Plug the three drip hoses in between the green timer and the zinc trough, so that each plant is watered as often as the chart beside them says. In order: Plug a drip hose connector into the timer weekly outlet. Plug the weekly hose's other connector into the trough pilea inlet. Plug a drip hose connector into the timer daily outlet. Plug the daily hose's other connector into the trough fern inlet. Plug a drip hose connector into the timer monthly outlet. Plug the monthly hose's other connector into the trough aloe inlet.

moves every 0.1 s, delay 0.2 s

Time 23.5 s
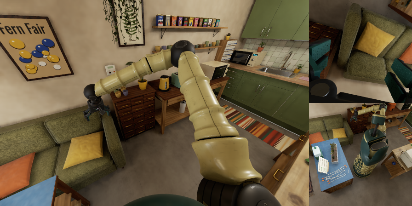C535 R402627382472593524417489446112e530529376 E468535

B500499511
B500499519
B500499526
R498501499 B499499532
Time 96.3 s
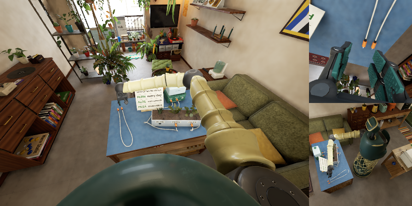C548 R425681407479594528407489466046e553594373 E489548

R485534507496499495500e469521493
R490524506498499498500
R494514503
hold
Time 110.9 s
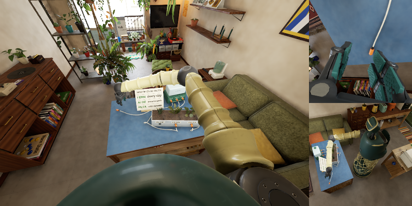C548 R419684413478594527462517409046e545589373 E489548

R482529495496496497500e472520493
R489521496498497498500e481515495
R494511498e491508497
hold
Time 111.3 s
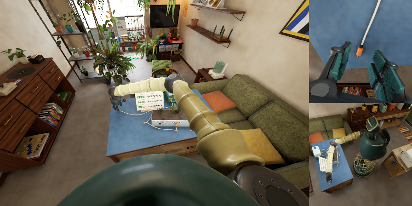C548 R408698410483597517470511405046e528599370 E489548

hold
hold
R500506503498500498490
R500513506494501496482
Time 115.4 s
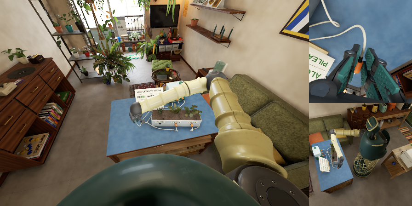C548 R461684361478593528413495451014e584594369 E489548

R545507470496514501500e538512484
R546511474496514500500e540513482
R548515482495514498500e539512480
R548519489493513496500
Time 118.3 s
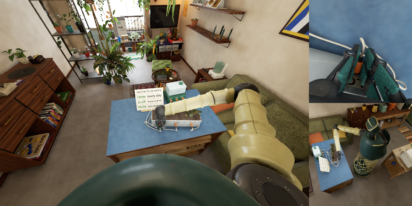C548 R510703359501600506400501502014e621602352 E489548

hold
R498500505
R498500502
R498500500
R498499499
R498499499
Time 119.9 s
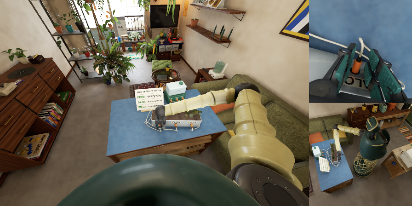C548 R510702358500600507400500501028e622601351 E489548

R499458495501500500505e508483497
R498454495503500501500e510481496
R498453495506500503510e512479494
R497453492509500505500e513480492
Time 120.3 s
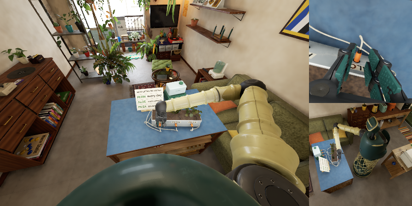C548 R510688357500600508400499501032e625594350 E489548

R497456489506500503505e508482495
R497462487497500500500e500481500
R496467486493500498500e497482504
R495468485494500498500
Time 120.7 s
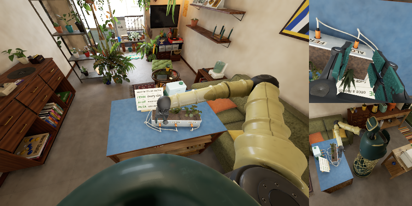C548 R509667353494598518400494501047e629586348 E489548

R496474485495500499500
R497481489
R498490494
R499496498
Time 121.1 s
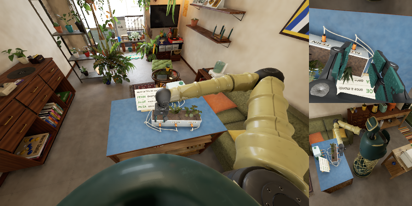C548 R508655347496599511400496501046e628578348 E489548

hold
hold
hold
R499500500
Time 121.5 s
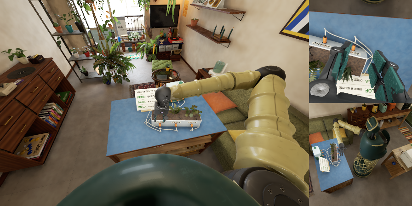C548 R507651345496600509400496502046e628576349 E489548

hold
hold
hold
hold
hold
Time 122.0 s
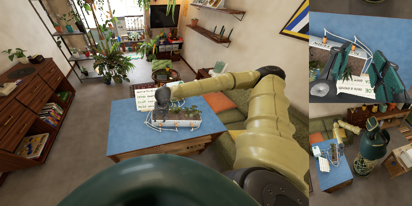C548 R507651345496600509400496502046e628576349 E489548

hold
hold
hold
hold
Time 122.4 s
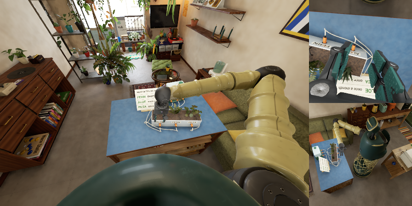C548 R507651345496600509400496502046e628576349 E489548

hold
hold
hold
hold
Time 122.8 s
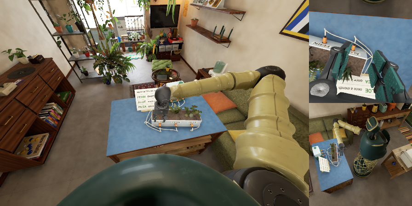C548 R507651345496600509400496502046e628576349 E489548

done
